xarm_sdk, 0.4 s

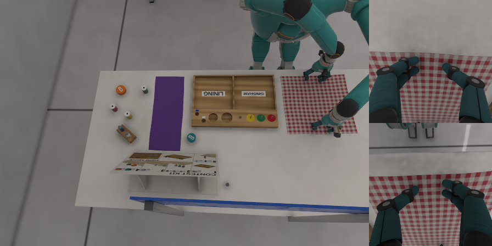R 363 107 20, 0 0 -100, -4 100 0, 46, tips 0 -32 146, 12 31 147, -12 31 147. L 633 114 18, 0 0 -100, 3 -100 0, 46, tips 0 32 145, 12 -31 146, -12 -31 146. Base. Camera 1070 -409 1216, -35 -10 -93, -5 99 -9
right.set_servo_cartesian([363.3, 106.8, 20.5, -179.8, 0.0, -178.0])
right.set_gripper_position(312)
right.move_thumb(0.0, -32.3, 145.6)
right.move_index(11.5, 31.1, 146.6)
right.move_middle(-11.5, 31.1, 146.6)
left.set_servo_cartesian([633.3, 114.2, 18.1, -180.0, 0.3, 1.5])
left.set_gripper_position(310)
left.move_thumb(0.0, 32.5, 145.1)
left.move_index(11.5, -30.7, 146.4)
left.move_middle(-11.5, -30.7, 146.4)
base.move(0.0, 0.0, 0.0)

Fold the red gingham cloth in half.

right.set_servo_cartesian([363.3, 106.7, 15.4, -179.8, 0.0, -178.4])
right.set_gripper_position(311)
right.move_index(11.5, 31.3, 146.8)
right.move_middle(-11.5, 31.3, 146.8)
left.set_servo_cartesian([633.3, 114.2, 15.1, -180.0, 0.2, 1.5])
left.set_gripper_position(311)
left.move_thumb(0.0, 32.5, 145.0)
left.move_index(11.5, -31.2, 147.0)
left.move_middle(-11.5, -31.2, 147.0)
base.move(0.0, 0.1, 0.0)
